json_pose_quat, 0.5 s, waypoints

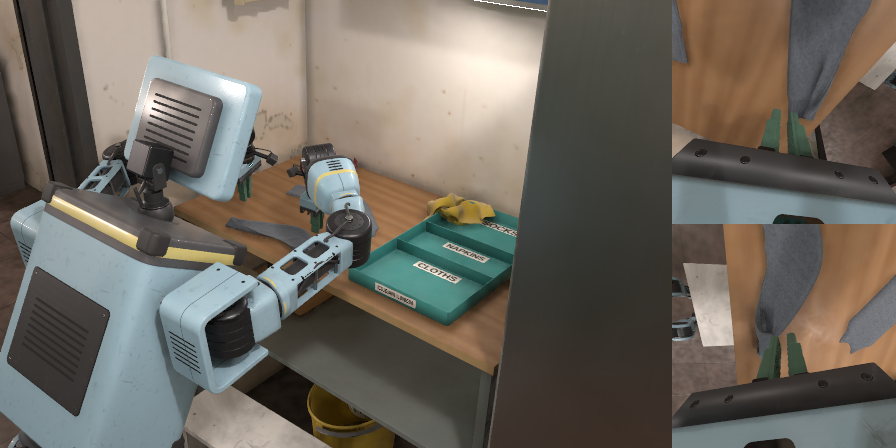R 615 4 85, 12 15 -98, 96 23 15, 11. L 624 278 86, 11 11 -99, -97 -21 -13, 11. Base. Camera -620 -1073 969, 68 56 -47, 63 -77 0
{"right": {"position": [0.615, 0.004, 0.085], "rotation": [0.002, 0.613, 0.784, 0.095], "gripper": 0.011}, "left": {"position": [0.624, 0.278, 0.086], "rotation": [0.078, -0.777, 0.624, -0.006], "gripper": 0.011}, "base": [0.000, 0.000, 0.000]}

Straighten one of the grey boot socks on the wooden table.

{"right": {"position": [0.606, 0.016, 0.064], "rotation": [-0.041, 0.518, 0.854, 0.033], "gripper": 0.000}, "left": {"position": [0.610, 0.281, 0.064], "rotation": [0.049, -0.775, 0.628, 0.050], "gripper": 0.000}}
